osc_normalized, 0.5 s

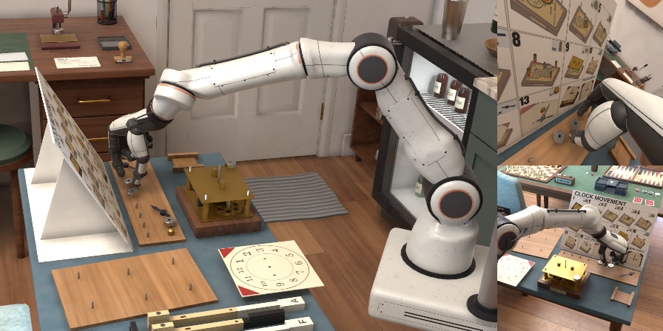R 796 102 38, 2 -2 -100, 90 -43 3, 19, tips 22 38 177, 22 95 178, 9 61 105, -14 57 94, -30 56 84. Base. Camera 70 1614 913, 25 -86 -45, -95 -31 7

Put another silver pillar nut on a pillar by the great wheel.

[0.002, -0.002, -0.053, 0.000, 0.000, 0.000, 0.73, 0.000, 0.000, 0.000, 0.000, 0.000, 0.000, 0.000, 0.000, 0.000, 0.000, 0.000, 0.000, 0.000, 0.000, 0.000, 0.000, 0.000, 0.000]
